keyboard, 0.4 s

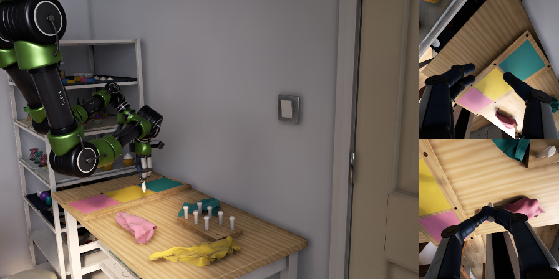R -256 454 1458, -1 100 -4, 54 -3 -84, 0, tips 0 -11 144, 12 -4 141, -12 15 146. L -376 399 1830, 0 100 0, 99 0 -14, 50, tips 0 34 145, 12 -33 146, -12 -33 146. Base. Camera 1383, -1 21 98, 100 3 0

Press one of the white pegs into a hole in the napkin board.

R> a57 f5 w49 k2 q2 j1 thumb 0 -1 0
